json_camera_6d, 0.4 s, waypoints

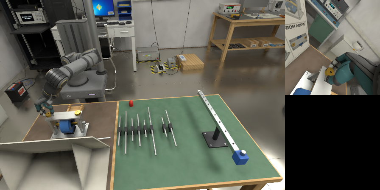R -437 88 740, 3 81 59, -99 -6 12, 23, tips 11 21 105, 18 56 106, 3 56 106. Base. Camera 637, -2 -80 -60
{"arm": {"position": [-0.437, 0.088, 0.740], "rotation": [-0.134, 0.586, -0.799, -0.991, -0.059, 0.123], "gripper": 0.023, "thumb": [0.011, 0.021, 0.105], "index": [0.018, 0.056, 0.106], "middle": [0.003, 0.056, 0.106]}, "base": [0.000, 0.000, 0.000]}

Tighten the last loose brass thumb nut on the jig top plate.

{"arm": {"position": [-0.438, 0.089, 0.740], "rotation": [0.133, 0.586, -0.800, -0.991, 0.098, -0.093], "gripper": 0.028, "thumb": [0.011, 0.019, 0.105], "index": [0.019, 0.059, 0.106], "middle": [0.003, 0.059, 0.106]}, "base": [0.000, 0.000, 0.000]}
